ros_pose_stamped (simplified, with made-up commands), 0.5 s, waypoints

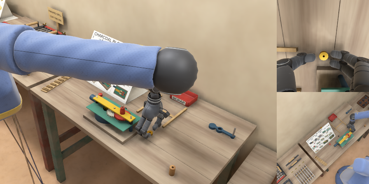R 629 -412 15, -4 0 -100, -99 -13 4, 40, tips 0 -32 159, 15 30 160, -15 30 160. Base. Camera -59 -1086 889, 55 62 -56, 76 -65 4
pose: {position: {x: 0.6285, y: -0.4122, z: 0.0146}, orientation: {x: 0.751, y: -0.660, z: -0.015, w: 0.014}}
gripper: {position: 0.0396}
thumb: {thumb_x: 0.0000, thumb_y: -0.0320, thumb_z: 0.1594}
index: {index_x: 0.0152, index_y: 0.0299, index_z: 0.1602}
middle: {middle_x: -0.0152, middle_y: 0.0303, middle_z: 0.1599}
base: {forward: 0.0000, left: 0.0000, turn_left: 0.000}

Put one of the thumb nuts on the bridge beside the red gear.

pose: {position: {x: 0.6283, y: -0.4124, z: 0.0111}, orientation: {x: 0.751, y: -0.660, z: -0.014, w: 0.014}}
gripper: {position: 0.0419}
thumb: {thumb_x: 0.0000, thumb_y: -0.0327, thumb_z: 0.1591}
index: {index_x: 0.0152, index_y: 0.0320, index_z: 0.1602}
middle: {middle_x: -0.0152, middle_y: 0.0305, middle_z: 0.1600}
